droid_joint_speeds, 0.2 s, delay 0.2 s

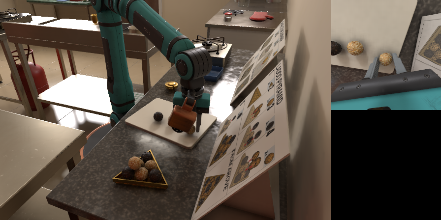R joints -22 -9 118 0 71 46, 508 183 36, 0 0 -100, 40 92 0, 38. Camera 1147 -57 528, -82 20 -53, 25 97 -2

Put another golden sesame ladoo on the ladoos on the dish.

[0.00, 0.00, -0.01, 0.00, 0.01, 0.00, 0.72]
